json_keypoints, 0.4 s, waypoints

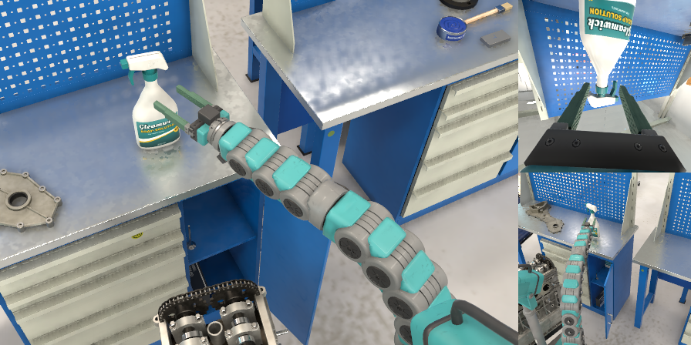R 761 292 1049, 93 38 0, -38 93 0, 56. Camera -192 603 2029, 55 -31 -78, -46 -89 3
{"arm": {"points": [649.4, 247.1, 1049.2, 774.9, 257.0, 1049.3, 746.3, 327.4, 1049.3]}}

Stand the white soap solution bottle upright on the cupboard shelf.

{"arm": {"points": [720.6, 269.8, 1047.2, 846.0, 280.8, 1047.2, 816.8, 351.0, 1047.5]}}
